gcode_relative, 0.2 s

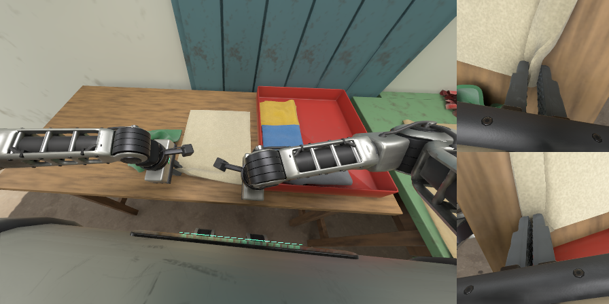R 287 -34 818, 25 7 -97, 97 2 25, 3. L 307 190 817, 21 -10 -97, -98 -4 -21, 12. Base. Head 5 58. Camera 108 6 1270, 53 5 -85, 9 -100 0

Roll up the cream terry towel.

T1 G91 G1 X-0.1 Y0.0 Z0.8 A0.0 B0.0 C0.0 S0.4
T2 G91 G1 X0.0 Y0.0 Z0.0 A0.0 B0.0 C0.0 S9.7
